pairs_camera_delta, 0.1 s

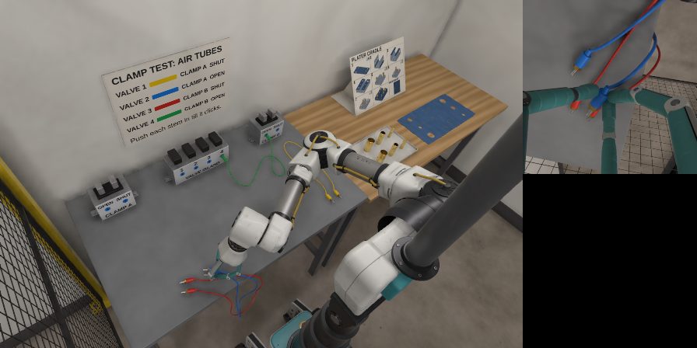R -136 315 1047, -36 64 68, 23 77 -60, 6, tips 0 -20 199, 3 1 199, -4 1 201. Base. Camera 1955, 8 -62 -78

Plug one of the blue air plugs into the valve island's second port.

position x=+1 y=-6 z=-7 rotation rx=+0.0 ry=+0.2 rz=+0.0 grip=+8 thumb thumb_x=+0 thumb_y=+11 thumb_z=-3 index index_x=-15 index_y=-9 index_z=-7 middle middle_x=+19 middle_y=-10 middle_z=-9 | base forward=+0 left=+0 turn_left=+0.0
